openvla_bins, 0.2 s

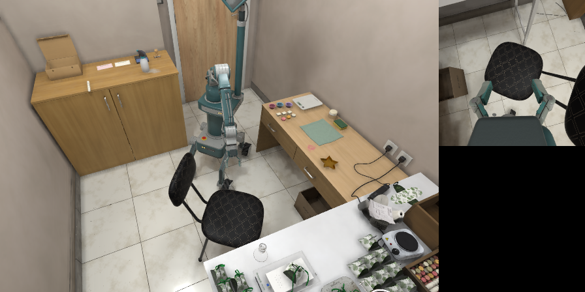R 82 119 1444, 10 99 13, -99 12 -11, 65. Base. Camera 1249, -1 -70 -72

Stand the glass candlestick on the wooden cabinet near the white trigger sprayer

127 127 128 128 128 128 235 136 135 128
